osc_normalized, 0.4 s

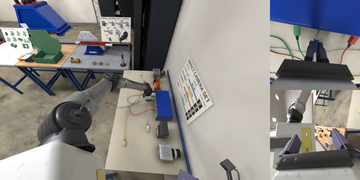R 307 -10 1275, -60 78 -19, 34 4 -94, 94. L 502 507 856, 19 -9 -98, -42 -91 0, 13. Base. Head 69 52. Camera 187 70 1664, 22 58 -78, 93 -36 0

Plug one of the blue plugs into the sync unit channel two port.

[0.000, 0.000, 0.000, 0.000, 0.000, 0.000, -1.00, 0.064, -0.028, -0.005, 0.000, 0.000, 0.000, 1.00, 0.000, 0.000, 0.000, 0.000, 0.000]
